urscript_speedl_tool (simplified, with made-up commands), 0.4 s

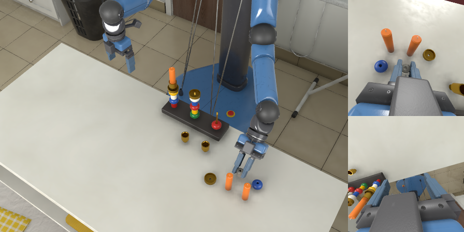R -235 1012 1066, 0 100 0, -74 0 67, 94. L 174 1179 693, -40 71 -58, -82 0 57, 22. Camera 1217, -3 78 62, 100 4 0

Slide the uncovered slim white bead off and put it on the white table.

right: speedl(in_tool([0.000, 0.000, 0.000, 0.00, 0.00, 0.00]), a=5)
right: rq_move(0)
left: speedl(in_tool([-0.020, -0.002, 0.023, -0.01, 0.00, 0.00]), a=5)
left: rq_move(202)
